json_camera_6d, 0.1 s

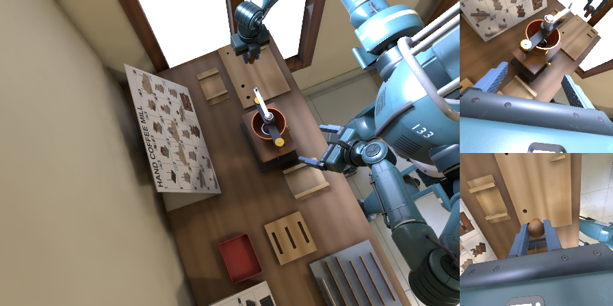R 69 -313 1228, 9 31 95, 93 -37 4, 27. L 233 -24 1044, -54 -17 82, 57 -80 20, 100. Base. Camera 1241, -9 -30 -95
{"right": {"position": [0.069, -0.313, 1.228], "rotation": [-0.365, -0.875, 0.317, 0.927, -0.373, 0.037], "gripper": 0.027}, "left": {"position": [0.233, -0.024, 1.044], "rotation": [-0.623, -0.577, -0.528, 0.566, -0.798, 0.205], "gripper": 0.100}, "base": [0.000, 0.000, 0.000]}

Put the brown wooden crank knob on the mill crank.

{"right": {"position": [0.067, -0.313, 1.190], "rotation": [-0.364, -0.875, 0.318, 0.927, -0.373, 0.036], "gripper": 0.018}, "left": {"position": [0.233, -0.024, 1.044], "rotation": [-0.623, -0.577, -0.528, 0.566, -0.798, 0.205], "gripper": 0.100}, "base": [0.000, 0.000, 0.000]}
